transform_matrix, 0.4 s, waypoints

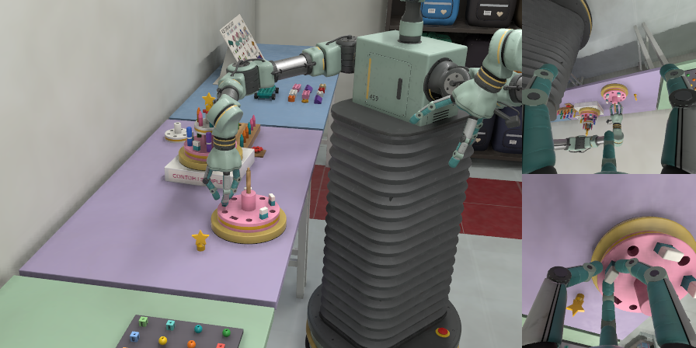R 601 -111 77, 4 -1 -100, -59 80 -3, 22, tips 0 -19 146, 17 8 147, -17 9 147. L 323 380 341, 17 -39 -91, 61 76 -22, 142, tips 0 82 147, 71 -41 147, -71 -41 147. Base. Camera 1384 1116 831, -54 -73 -43, -80 59 1
right matrix: -0.804 -0.593 0.036 0.601 -0.594 0.804 -0.014 -0.111 -0.020 -0.033 -0.999 0.077; gripper: 0.022; thumb: 0.000 -0.019 0.146; index: 0.017 0.008 0.147; middle: -0.017 0.009 0.147
left matrix: -0.771 0.614 0.166 0.323 0.520 0.759 -0.391 0.380 -0.367 -0.215 -0.905 0.341; gripper: 0.142; thumb: 0.000 0.082 0.147; index: 0.071 -0.041 0.147; middle: -0.071 -0.041 0.147
base: 0.000 0.000 0.000

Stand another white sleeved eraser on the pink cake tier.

right matrix: -0.804 -0.594 0.034 0.601 -0.595 0.804 -0.014 -0.111 -0.019 -0.031 -0.999 0.077; gripper: 0.035; thumb: 0.000 -0.026 0.147; index: 0.022 0.013 0.147; middle: -0.023 0.013 0.147
left matrix: -0.772 0.614 0.166 0.324 0.520 0.759 -0.391 0.380 -0.367 -0.216 -0.905 0.341
